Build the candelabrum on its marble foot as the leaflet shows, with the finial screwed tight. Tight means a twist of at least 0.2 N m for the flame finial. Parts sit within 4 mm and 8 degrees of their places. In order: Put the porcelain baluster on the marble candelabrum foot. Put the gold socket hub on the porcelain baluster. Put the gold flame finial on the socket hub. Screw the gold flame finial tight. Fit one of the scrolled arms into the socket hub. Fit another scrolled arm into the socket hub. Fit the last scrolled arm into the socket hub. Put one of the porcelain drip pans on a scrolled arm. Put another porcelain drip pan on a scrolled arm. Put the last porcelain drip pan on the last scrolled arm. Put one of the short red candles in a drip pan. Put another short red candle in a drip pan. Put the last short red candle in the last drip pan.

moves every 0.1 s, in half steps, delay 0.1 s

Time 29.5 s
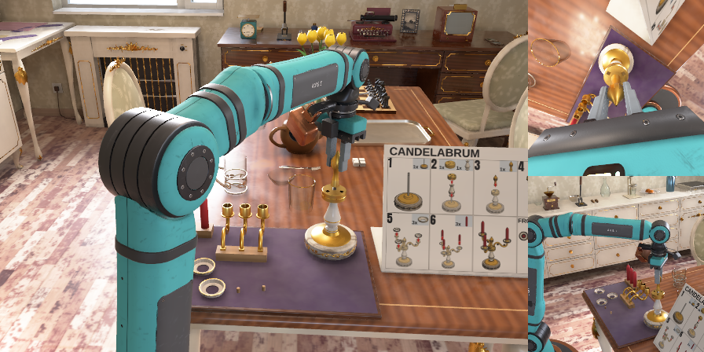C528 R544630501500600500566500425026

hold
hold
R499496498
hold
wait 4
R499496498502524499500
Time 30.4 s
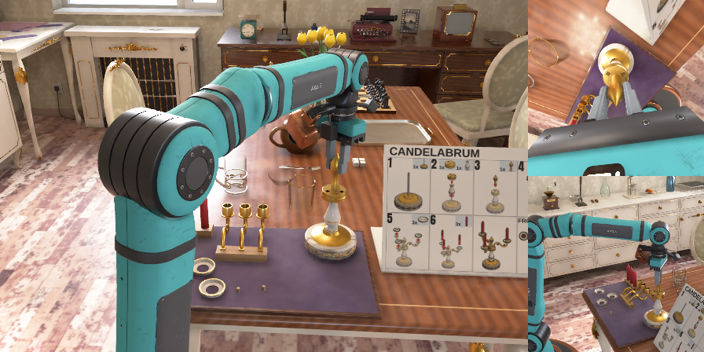C528 R544632501500600500566500425026

R499496498502550499500
R499496498502588499500
R499496498502616499500
R499496498502634499500
R499496498500642500500
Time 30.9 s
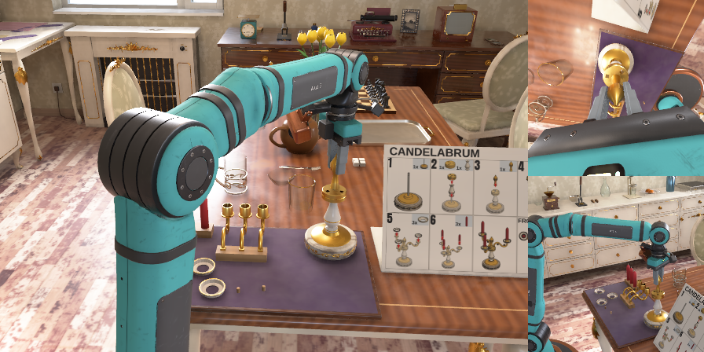C528 R544632501500600500531500405026

R499496498500644500500
R499496498500644500500
R497496500500644500500
R497496500500644500500
R497496500500644500500
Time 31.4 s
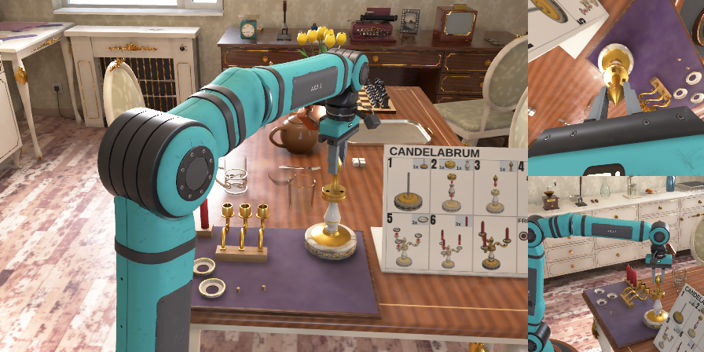C528 R544632501500600500436500423026

R499496498500644500500
R499496498500644500500
R499496498500646500500
R499496498500646500500
R499496498500646500500
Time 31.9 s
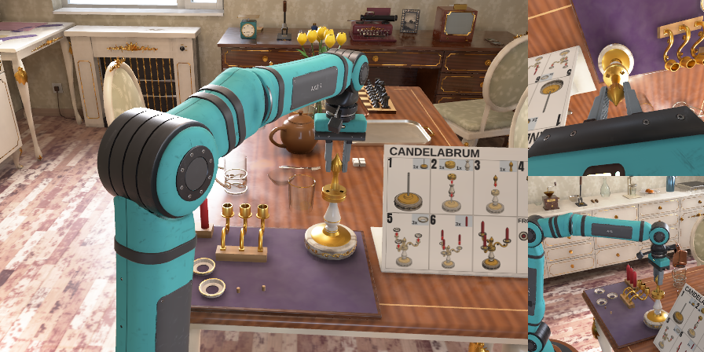C528 R544632501500600500401500515026

R499496498500644500500
R499496498500644500500
R499496498500644500500
R500496500500644500500
R500496500500644500500
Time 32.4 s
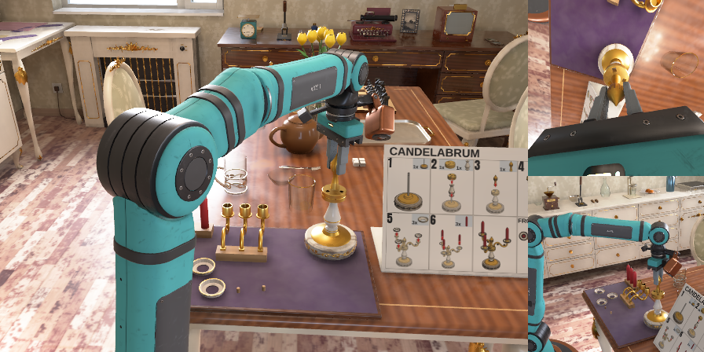C528 R544632501500600500461500592026

R499496498500644500500
R499496498500646500500
R499496498500646500500
R499496498500646500500
R499496498500644500500
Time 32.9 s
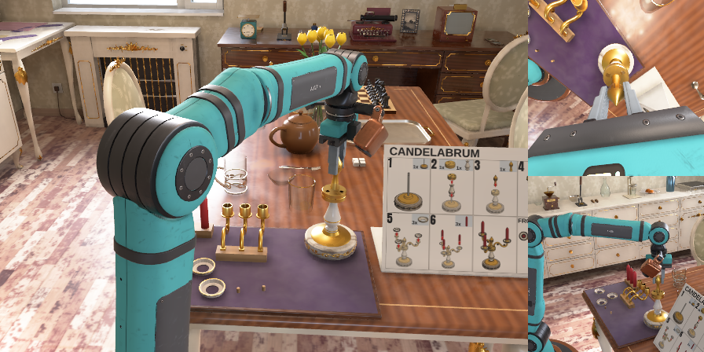C528 R543632501500600500559500581026

R499496498500644500500
R499496498501640502500
R499496498501622502500
R499496498501598502500
R499496498500562500500
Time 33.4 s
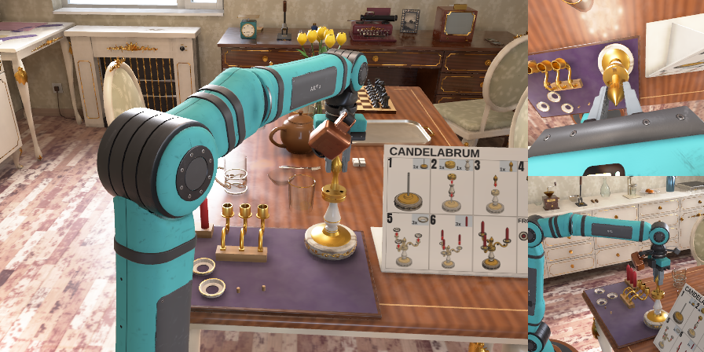C528 R544632501500600500600500495026

hold
hold
hold
hold
hold
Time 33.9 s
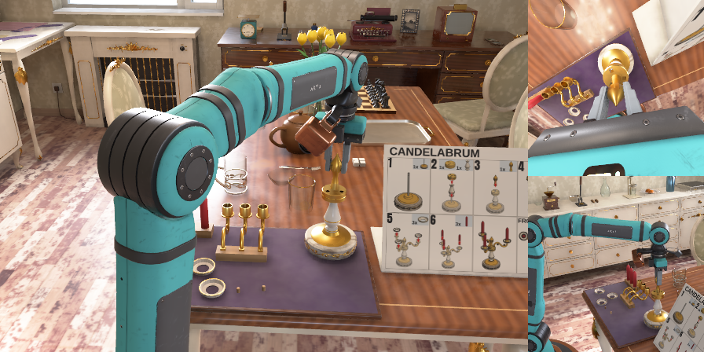C528 R544632501500600500595500468026

R499496498501498502514
hold
hold
R498498497500500500500
R498498497500486500500
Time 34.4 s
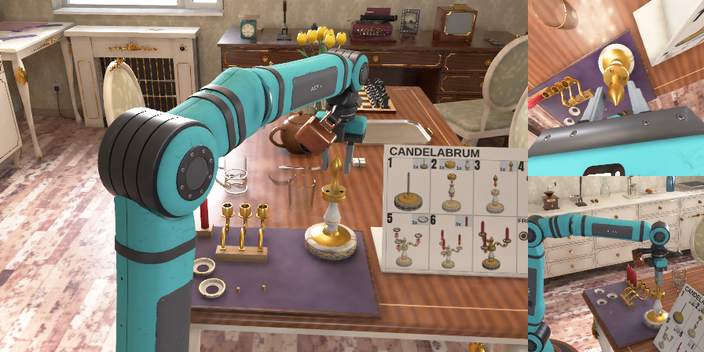C528 R544632501499600500595501469040

R498498497500460500500
R499498498500424500500
R499498498502392499500
R499496498502370499500
R499496498502358499500
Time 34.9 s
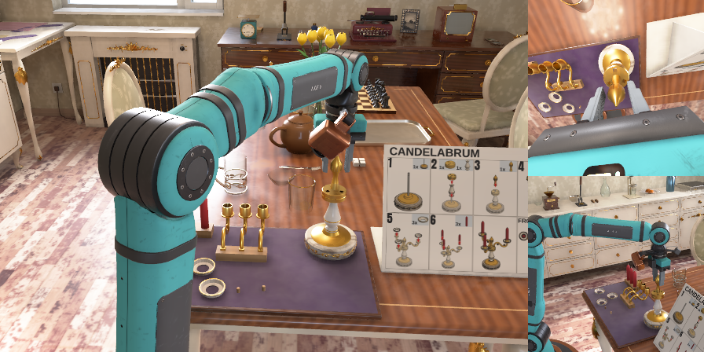C528 R543632501499600500599501511040

R500496497500354500500
R500498497500354500500
R499498496500354500500
R498496497502354499500
R498496497502354499500
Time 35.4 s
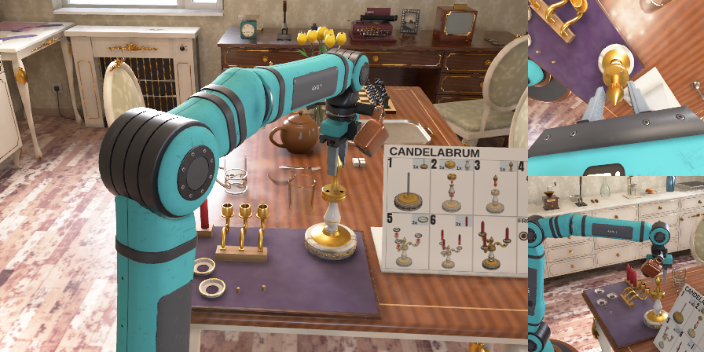C528 R544632501499600500542501591040

R499496498502354499500
R499498498502354499500
R499498498502354499500
R498498497502352499500
R499496496500352500500
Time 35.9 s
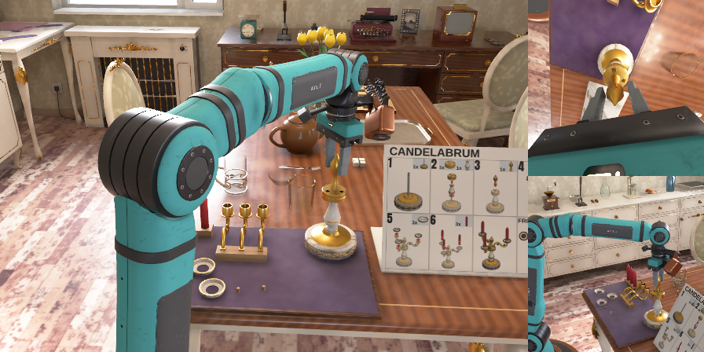C528 R544632501500600500443500582040

R499496496500354500500
R500496497500354500500
R499498498501354502500
R499498498501354502500
R499498498501354502500
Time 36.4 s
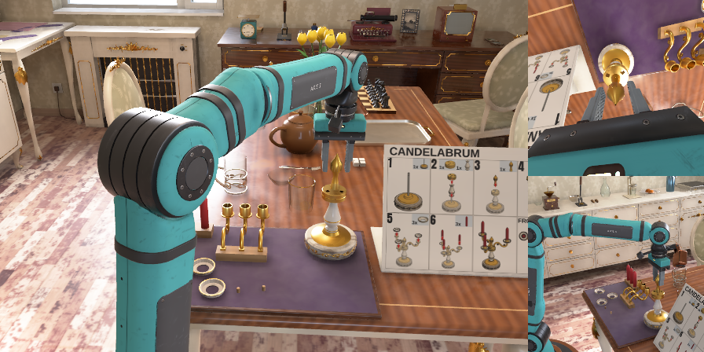C528 R544632501500600500400500492040

R499498498500354500500
R498498497500354500500
R498498497500352500500
R500496497501352502500
R500496497501354502500
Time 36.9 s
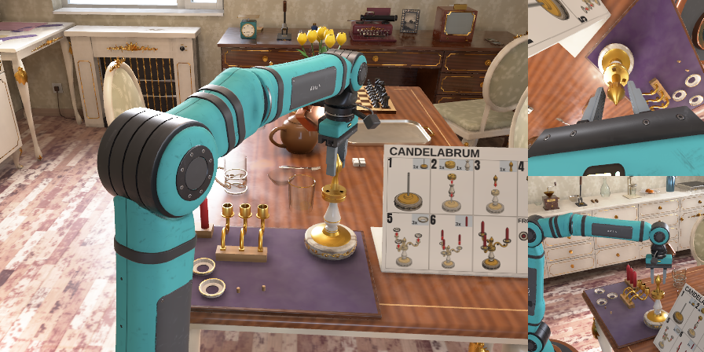C528 R543632501500600500456500410040

R500496497500354500500
R499498498500362500500
R499496498500378500500
R499498498500402500500
R499496498500432500500
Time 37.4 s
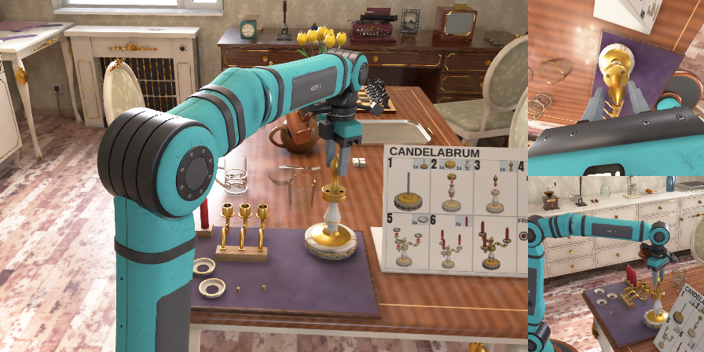C528 R544632502500600500549500413040

R498498497500458500460
hold
hold
hold
R499498498500508500500
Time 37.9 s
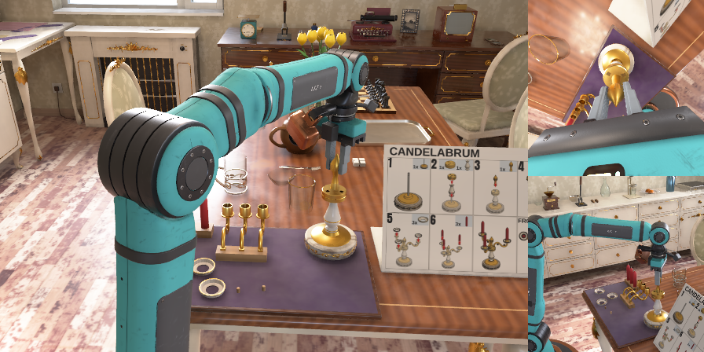C528 R544632501500600500569500428026

R499498498500530500500
R499498498500562500500
R497498500500598500500
R497498500500624500500
R497498500500640500500
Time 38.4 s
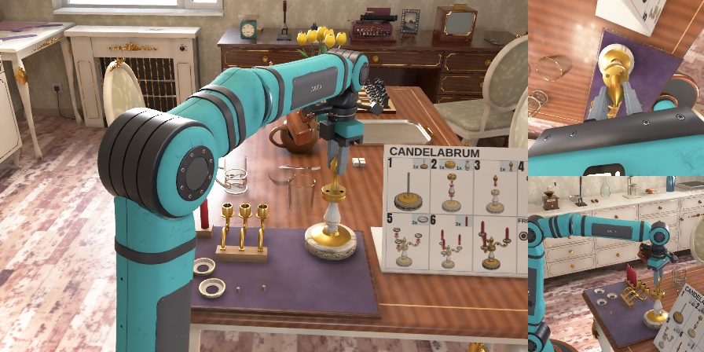C528 R544632501500600500539500408026

R497498500500646500500
R499498498500648500500
R499498498500648500500
R499498498500648500500
R497498500500648500500
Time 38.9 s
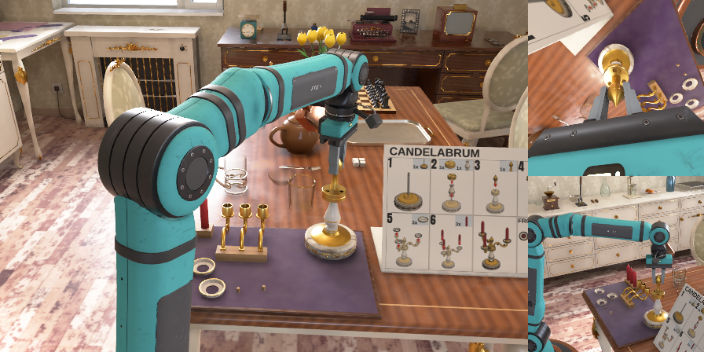C528 R544632501500600500443500418026

R497498500500648500500
R497498500500648500500
R497498500500648500500
R499498498500648500500
R499498498502648499500
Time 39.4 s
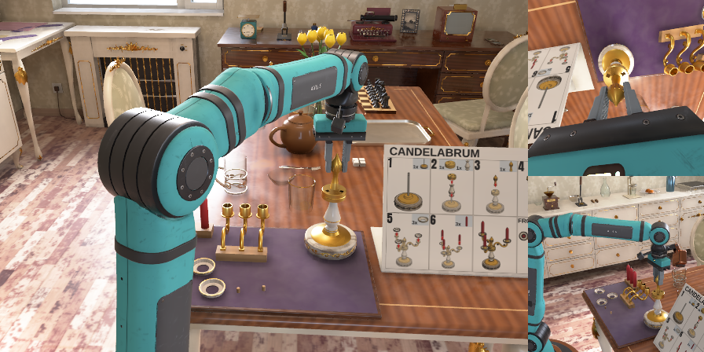C528 R544632501500600500400500507026

R499498498502648499500
R500498500500648500500
R500498500500648500500
R500496500500648500500
R500498500500648500500
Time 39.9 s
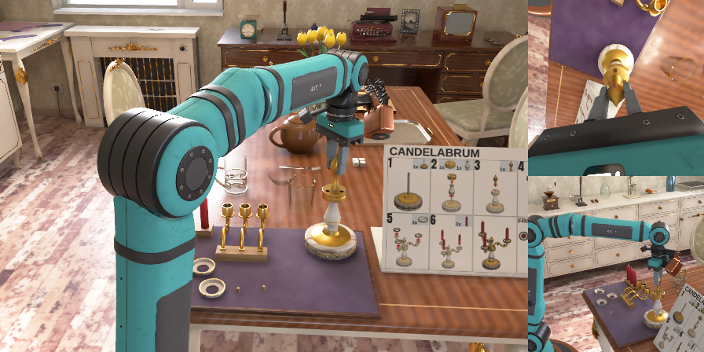C528 R543632501500600500455500589026

R500498500500648500500
R500498500500648500500
R500498500500648500500
R499498498500648500500
R499498498500648500500
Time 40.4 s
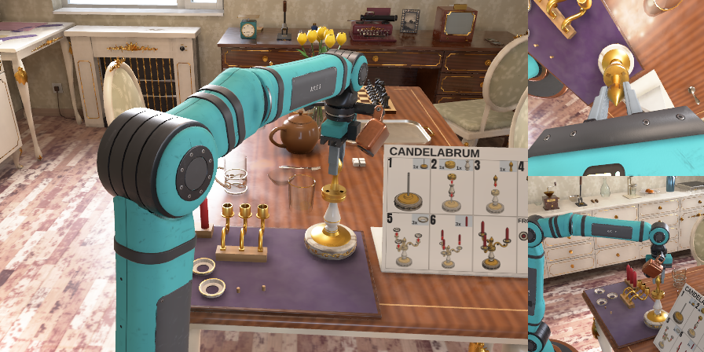C528 R543632501500600500553500585026

R499498498500648500500
R499498498500648500500
R500498497500640500500
R499498498500618500500
R499498498500588500500
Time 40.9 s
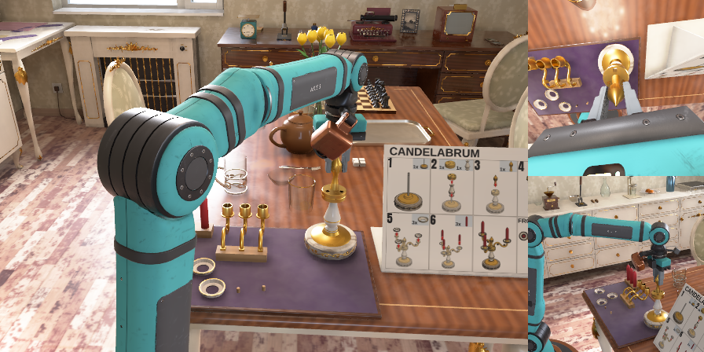C528 R544632501500600500600500498026

R499498498500552500500
hold
hold
hold
hold
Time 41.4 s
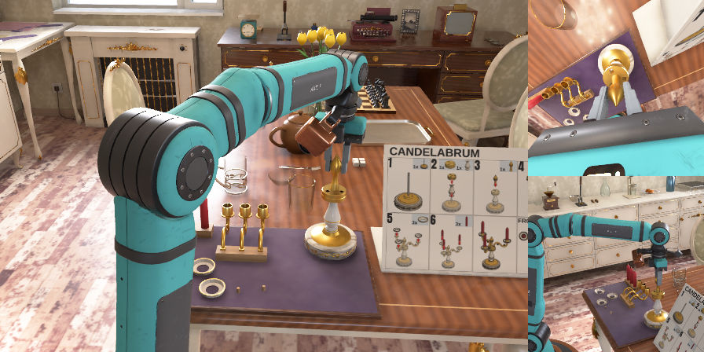C528 R544632501500600500595500468026

R498498497500498500514
hold
hold
R500496497500478500500
R500496497500450500500
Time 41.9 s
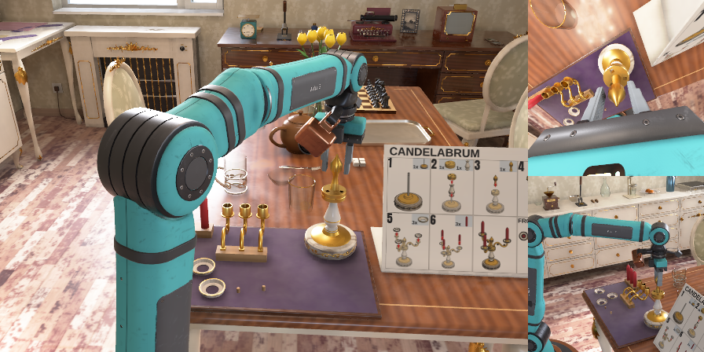C528 R543632501500600500595500469040

R500496497500414500500
R498496497500384500500
R498496497500366500500
R499498498500356500500
R499498498500354500500
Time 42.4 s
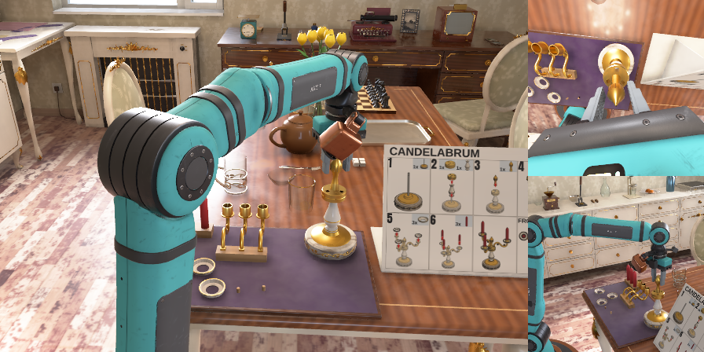C528 R543632501500600500593500536040

R499498498500354500500
R498498497502354499500
R498496497502354499500
R498496497502354499500
R499496498500354500500
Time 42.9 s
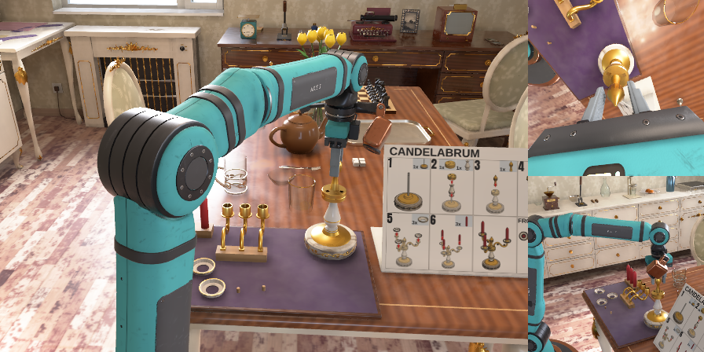C528 R543632501500600500516500599040

R499498498500352500500
R500498497500352500500
R500498497501354502500
R500496497501354502500
R499498498503354500500
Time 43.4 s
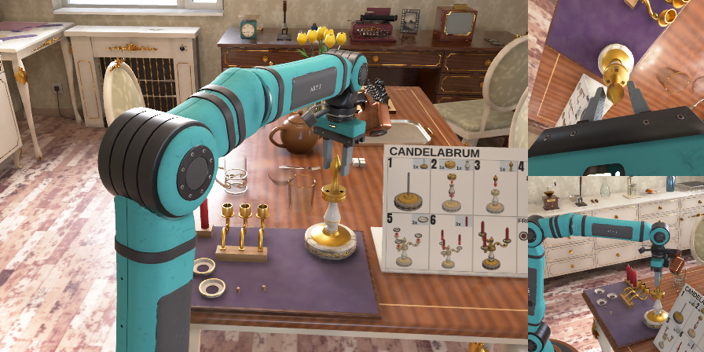C528 R544632501500600500423500564040

R499498498502354499500
R498496497502354499500
R499496496500354500500
R499496496500352500500
R500498497500352500500
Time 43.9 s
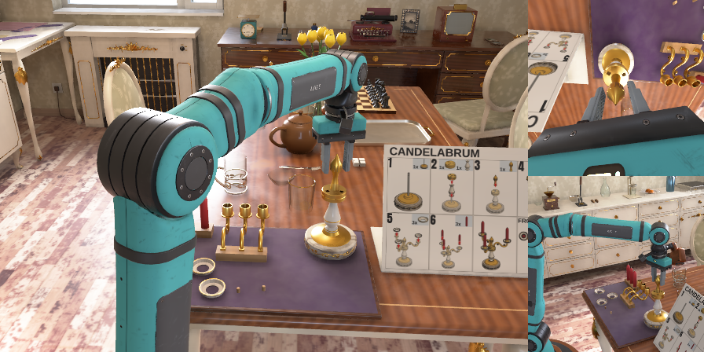C528 R544632501500600500406500466040

R499498498500354500500
R499498498500354500500
R498496497500354500500
R498496497500354500500
R499496496498354501500
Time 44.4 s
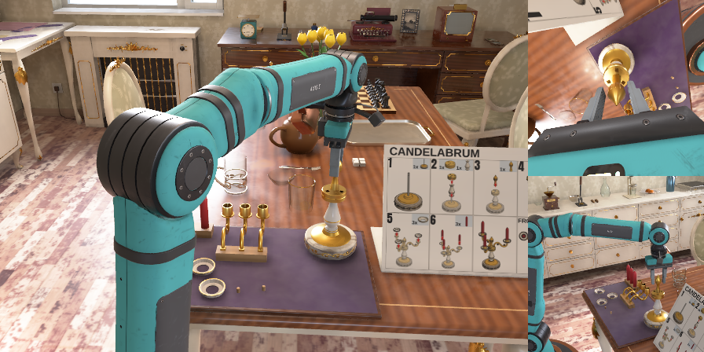C528 R544632501500600500482500402040

R500498497498366501500
R499498498498384501500
R499498498500412500500
R499496498500440500460
R499496498500466500500
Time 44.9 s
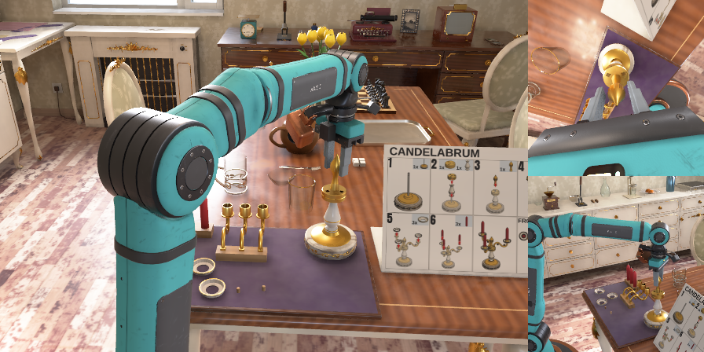C528 R544632501500600500561500421040

R499496498500484500500
hold
hold
R499498498500516500500
R499498498500538500500
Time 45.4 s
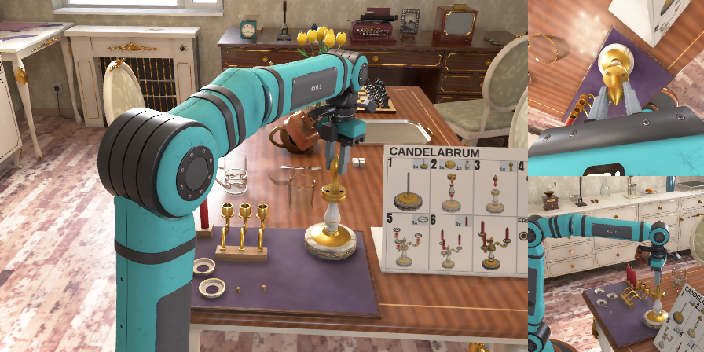C528 R544632501500600500569500428026

R499498498500572500500
R499498498500606500500
R499498498500630500500
R499498498500642500500
R499498498500646500500
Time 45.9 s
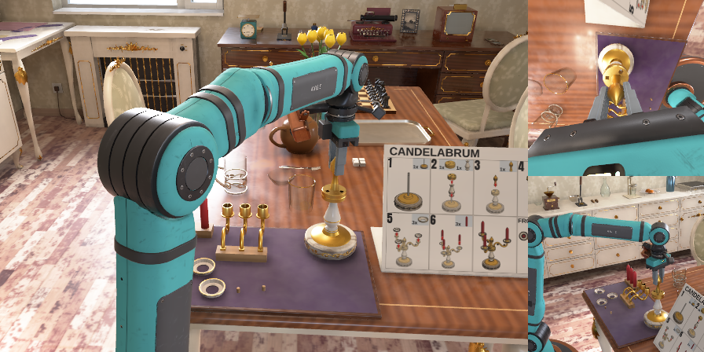C528 R544632501500600500515500401026

R499498498500648500500
R499498498500648500500
R499498498500648500500
R497498500500648500500
R497498500500648500500
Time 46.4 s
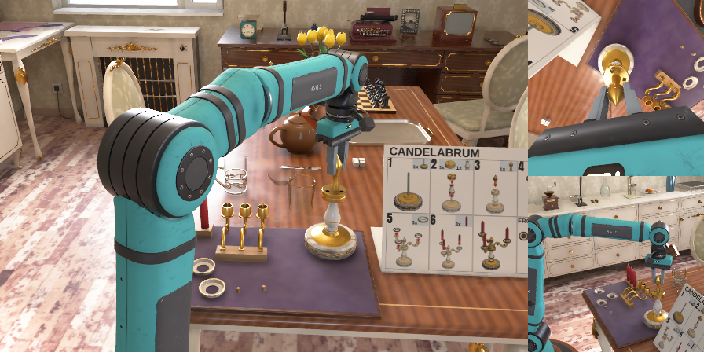C528 R544632501500600500423500436026

R497498500500648500500
R499498498500648500500
R499498498500648500500
R500498500500648500500
R500498500500648500500
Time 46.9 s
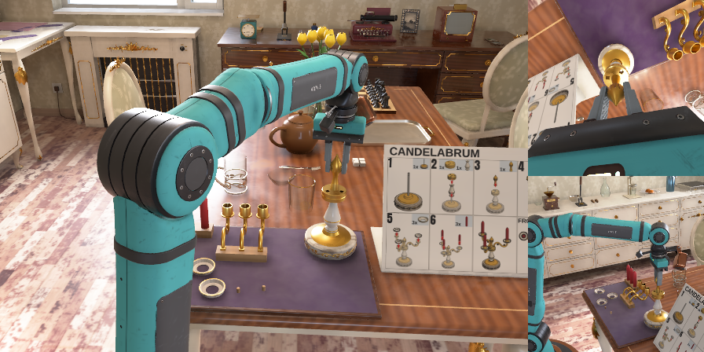C528 R544632501500600500406500533026

R500498500500648500500
R499498498500648500500
R499498498500648500500
R499498498500648500500
R500498500500648500500
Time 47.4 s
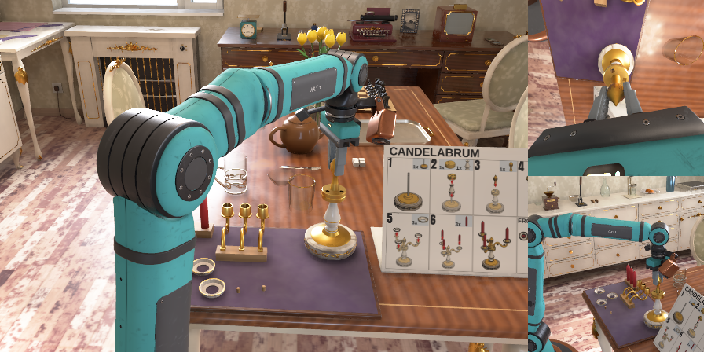C528 R543632501500600500481500598026

R500498500500648500500
R499498498500646500500
R499498498500646500500
R499498498500648500500
R499498498500648500500
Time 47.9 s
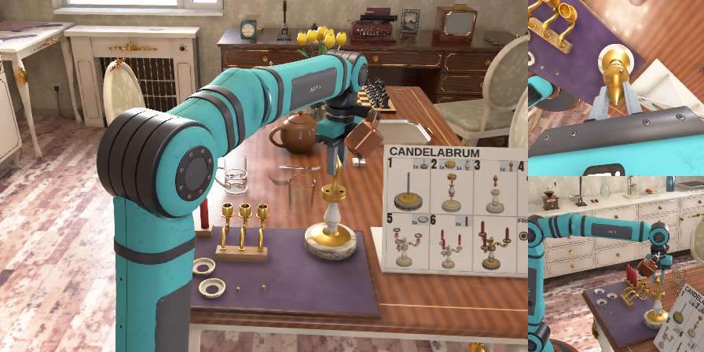C528 R543632501500600500574500567026

R499498498500648500500
R499498498500632500500
R499498498500610500500
R499498498500576500500
hold
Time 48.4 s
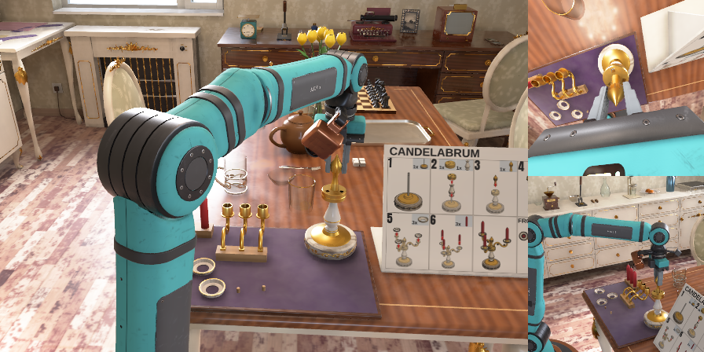C528 R544633501500600500598500480026

hold
hold
hold
R499498498500500500514
hold
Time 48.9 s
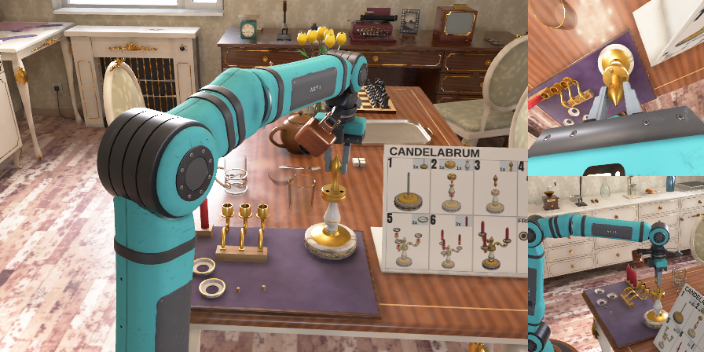C528 R544633501500600500595500468026

hold
hold
hold
R498496497500482500500
R498496497500456500500
R498496497500420500500
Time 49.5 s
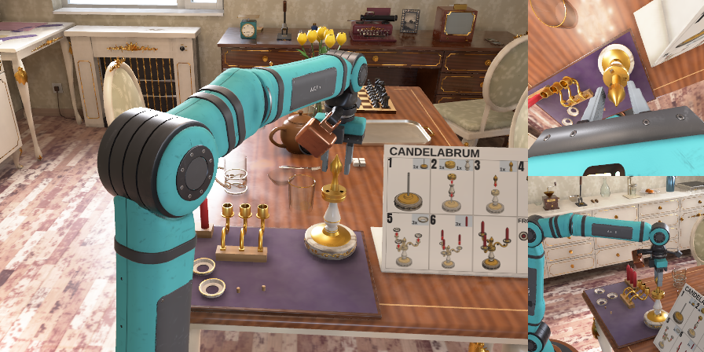C528 R543633501500600500596500473040

R500498497500390500500
R500498497500368500500
R500498497500358500500
R499496498500354500500
R499496498500354500500
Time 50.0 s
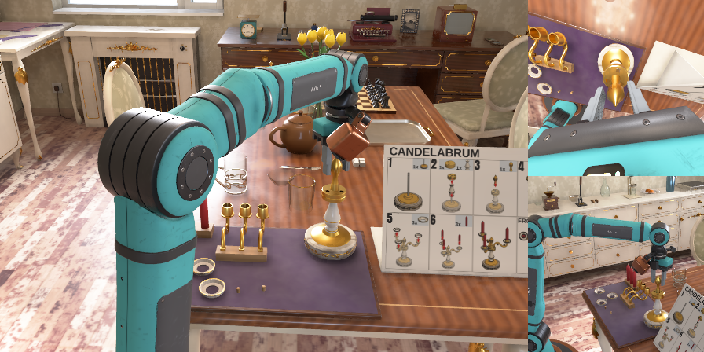C528 R544633501500600500586500552040

R499496498500354500500
R498498497502354499500
R498498497502354499500
R498496497502354499500
R499496498500354500500
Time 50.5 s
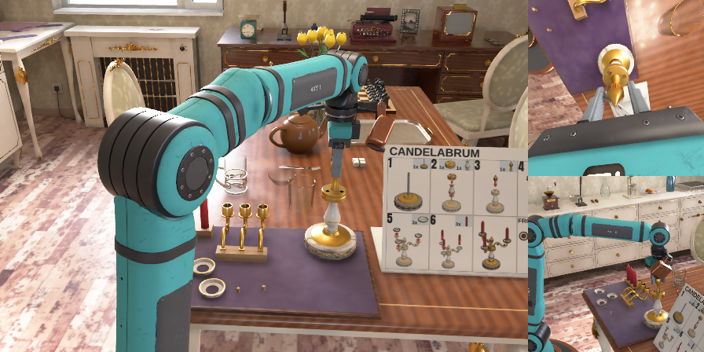C528 R543633501500600500499500600040

R500496497500354500500
R500498497500352500500
R499498496501352502500
R498498497501354502500
R498496497501354502500
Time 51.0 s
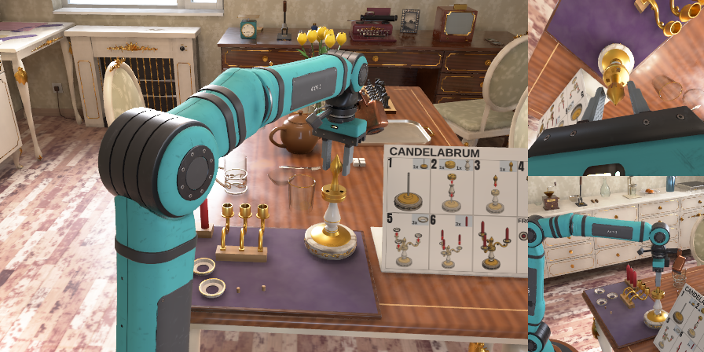C528 R544633501500600499413500550040

R499496498502354499500
R499496498502354499500
R500498497502354499500
R500498497500354500500
R500498497500354500500
